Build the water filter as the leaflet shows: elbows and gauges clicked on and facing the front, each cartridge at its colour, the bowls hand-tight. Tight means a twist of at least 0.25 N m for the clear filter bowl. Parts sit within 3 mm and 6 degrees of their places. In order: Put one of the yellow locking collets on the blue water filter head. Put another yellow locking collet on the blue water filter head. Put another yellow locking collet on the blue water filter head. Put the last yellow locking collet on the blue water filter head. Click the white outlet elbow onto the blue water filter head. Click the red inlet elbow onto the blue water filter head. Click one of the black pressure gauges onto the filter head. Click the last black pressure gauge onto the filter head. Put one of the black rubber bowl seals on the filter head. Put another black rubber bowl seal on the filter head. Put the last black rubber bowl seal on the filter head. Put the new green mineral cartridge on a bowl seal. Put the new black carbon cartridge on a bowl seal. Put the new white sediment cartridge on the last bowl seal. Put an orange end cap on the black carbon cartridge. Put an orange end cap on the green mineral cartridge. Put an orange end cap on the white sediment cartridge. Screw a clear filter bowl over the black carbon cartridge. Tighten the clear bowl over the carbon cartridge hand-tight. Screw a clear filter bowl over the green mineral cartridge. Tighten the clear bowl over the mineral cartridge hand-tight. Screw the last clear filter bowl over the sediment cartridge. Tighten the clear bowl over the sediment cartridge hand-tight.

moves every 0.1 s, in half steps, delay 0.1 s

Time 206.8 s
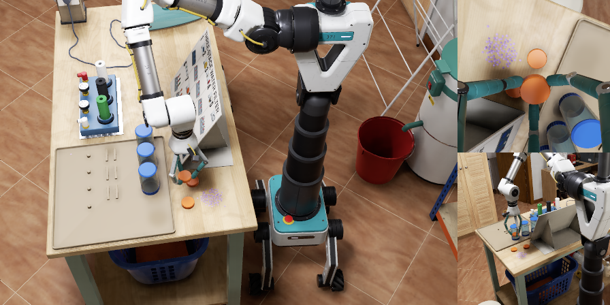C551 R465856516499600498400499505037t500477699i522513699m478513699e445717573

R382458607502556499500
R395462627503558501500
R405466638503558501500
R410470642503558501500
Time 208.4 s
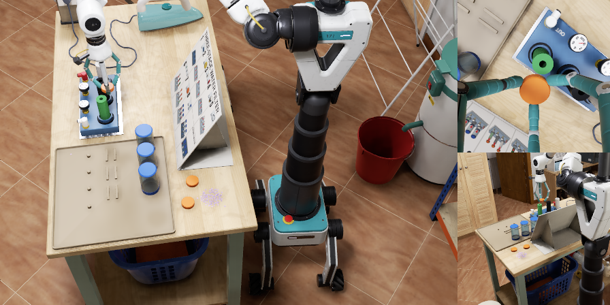C551 R398840597501600500477500597037t500477699i522513699m478513699e463711627

R460522587501532502500
R473528557501522502500
R488526529
R497520511
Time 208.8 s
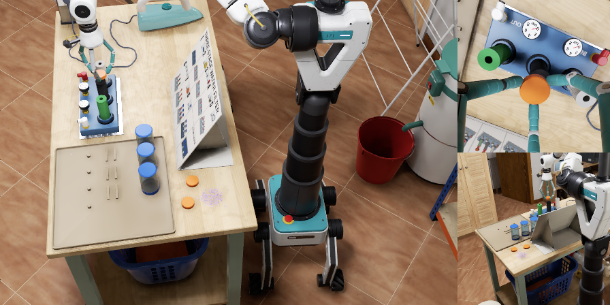C551 R389844613501600499497501600037t500477699i522513699m478513699e461717631

R501514502
hold
hold
hold
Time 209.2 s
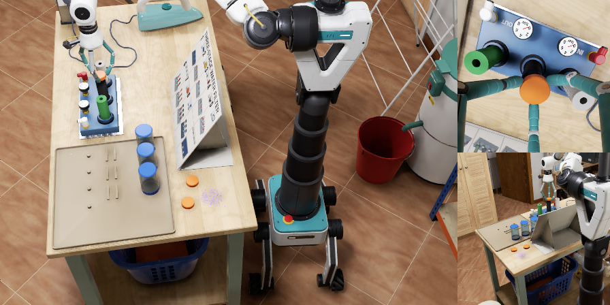C551 R388847615500600500500500600037t500477699i522513699m478513699e460719632

R504498498
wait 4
R502496495
R501496493
hold
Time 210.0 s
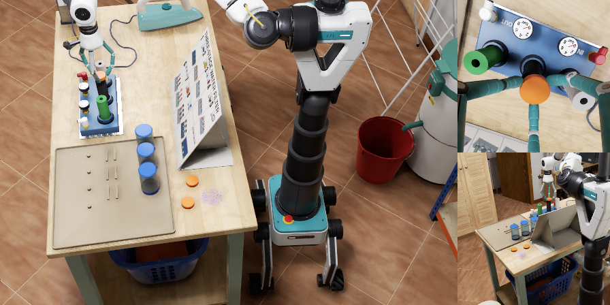C551 R388847615500600500499500600037t500477699i522513699m478513699e460719632

hold
hold
hold
R504500495502500499500
R503504492504500498500
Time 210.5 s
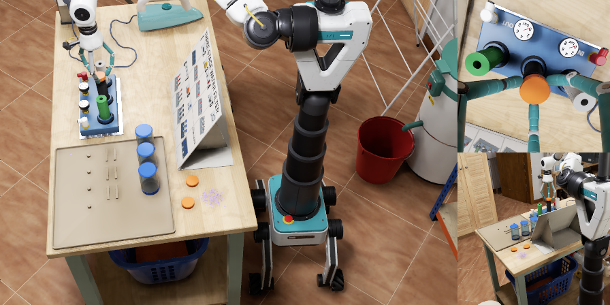C551 R388847614500600500499500600037t500477699i522513699m478513699e460719631

R503508492505500497500
R501512493
R503514496
R504516498
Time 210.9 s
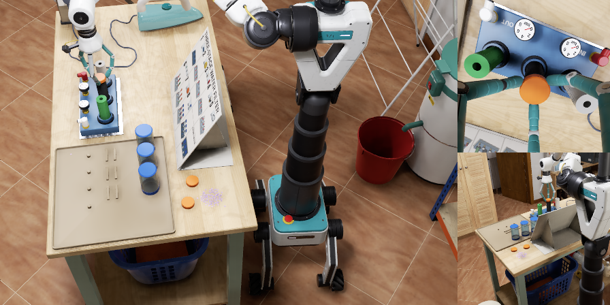C551 R388849614502600502499498600037t500477699i522513699m478513699e458720629

R504516498
R504516498
R504512498
R504508498
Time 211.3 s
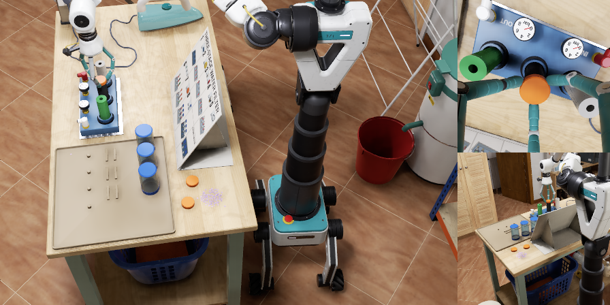C551 R388852614502600502499498600037t500477699i522513699m478513699e457721629

R504504498
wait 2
R502498499t500507499i491494498m510494498
Rt500502499i497498499m503498499
R502496499t500499500i501500500m499500500
R504494498t500499500i501501500m499501500
Rt500498500i502501500m499501500
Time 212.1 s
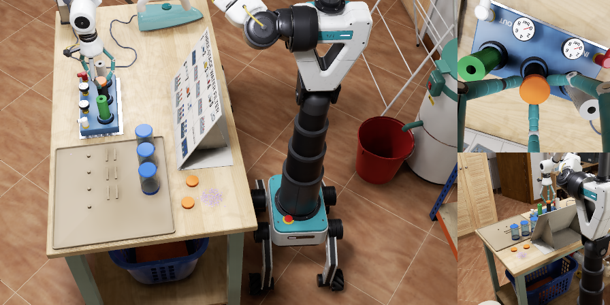C551 R388853614502600502499498600039t500476699i523514699m477514699e456722629

R504492498t500498500i502501500m498501500
R504488498t500494500i505503500m495503500
R503482496t500491500i506503500m494503500
R506468486500496500500
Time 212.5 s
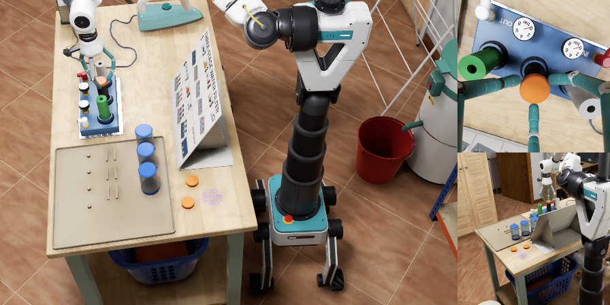C551 R388852614502600502499498600046t500472699i526515699m474515699e457721629

R509456470500492500500
R519450438499482498500
R530452407497472499500
R541462377497462499500
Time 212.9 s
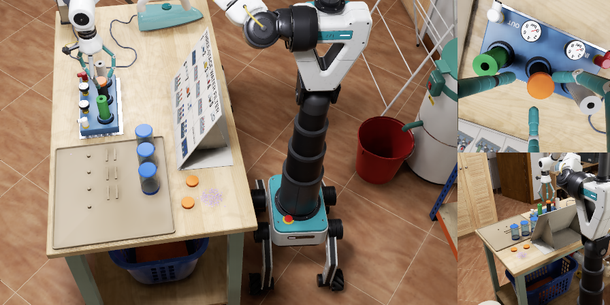C551 R389847610502600502496498600057t500465699i530518699m470517699e458718628

R552472358498456501500
R562482347498452501500
R569490344498450501500
R577496346498448501500
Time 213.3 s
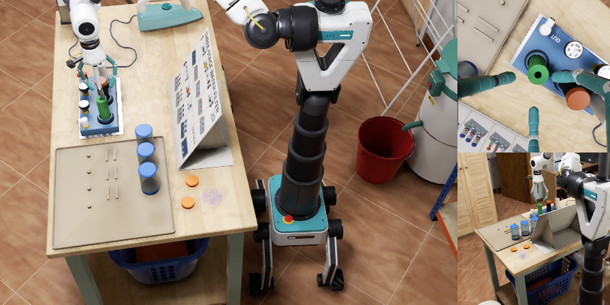C551 R396842589501600501473499596057t500465699i530518699m470517699e459712622

R584500350497448499500
R590504353497448499500e475496436
R596508357497450499500
R604510362498450501500
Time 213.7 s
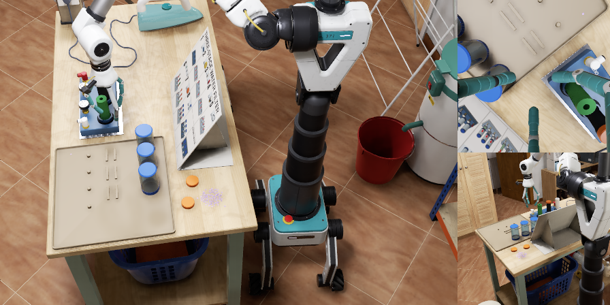C551 R408842565500600501447499585057t500465699i530518699m470517699e456709613

R608512366498450501500
R614516372499450498500
R619520378499448498500
R625526385499450498500
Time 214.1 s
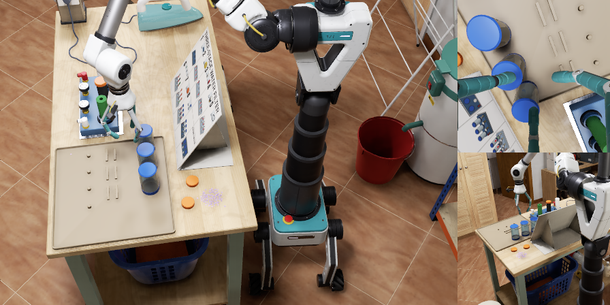C551 R424844543500600501426499567057t500465699i530518699m470517699e453708601

R627530390499450498500
R631538397499450498500
R632548403497452499500
R629564414498454501500e463560386
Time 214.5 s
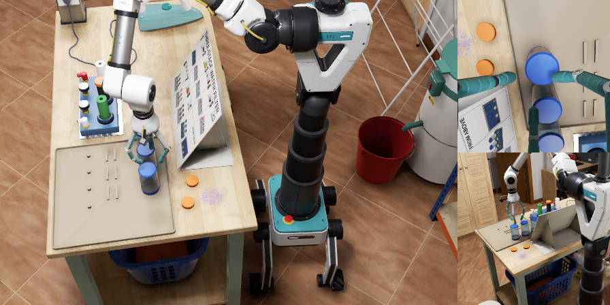C551 R444849525500600501410500543057t500465699i530518699m470517699e448711586

R623576424498458501500e463576382
R603588441499466498500e464590393
R580592455499474498500
R552584475497484499500
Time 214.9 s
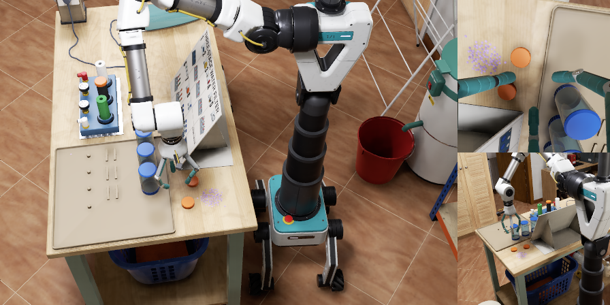C551 R463860511499600501402499520057t500465699i530518699m470517699e443721567

R530570489497490499500
R516548496
R507530501
hold
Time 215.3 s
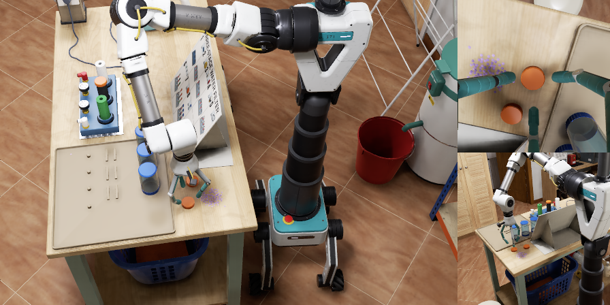C551 R470873508500600501401500513057t500465699i530518699m470517699e439733558

R503506501
hold
hold
hold
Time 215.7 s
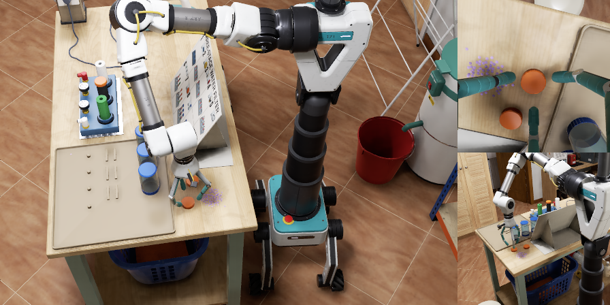C551 R470875508500600500401500513057t500465699i530518699m470517699e438735558

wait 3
R503498505
R504498507
hold
hold
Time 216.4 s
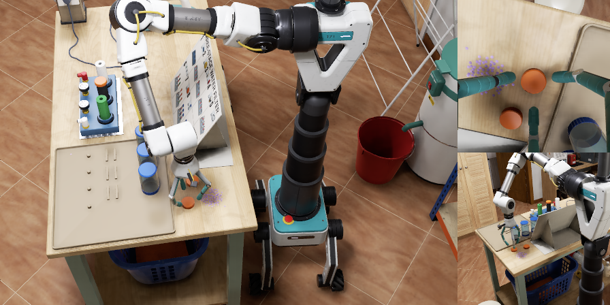C551 R470875508500600500401500513057t500465699i530518699m470517699e438735558

hold
R502508504
R502520504
R500534504
R502540504
